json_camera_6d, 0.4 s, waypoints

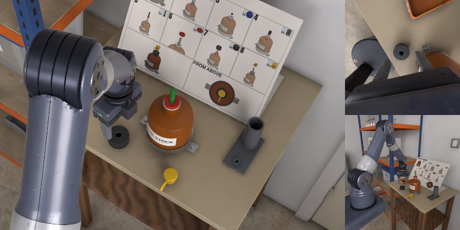R -126 19 1278, -6 53 85, 63 -64 44, 68. Camera 1910, 6 -54 -84
{"arm": {"position": [-0.126, 0.019, 1.278], "rotation": [-0.772, -0.562, 0.299, 0.634, -0.637, 0.440], "gripper": 0.068}}

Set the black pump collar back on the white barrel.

{"arm": {"position": [-0.132, 0.049, 1.320], "rotation": [-0.846, -0.475, 0.242, 0.530, -0.702, 0.476], "gripper": 0.068}}
